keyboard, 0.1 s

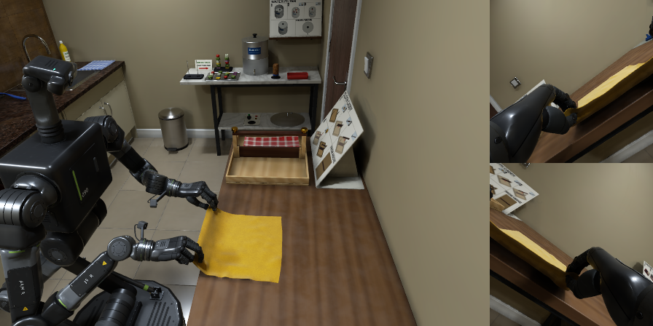R -177 782 698, 68 74 0, 74 -68 0, 0, tips 16 45 121, 23 55 124, 6 55 123, -10 43 56, -22 42 51. L -153 783 937, 66 74 -14, -73 67 15, 0, tips 15 -45 122, 24 -56 125, 5 -55 124, -10 -43 56, -22 -42 51. Base. Camera 833, -2 54 84, 100 4 0

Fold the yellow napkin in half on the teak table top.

R> d3 r5 j2 L> d4 r5 s1 j2
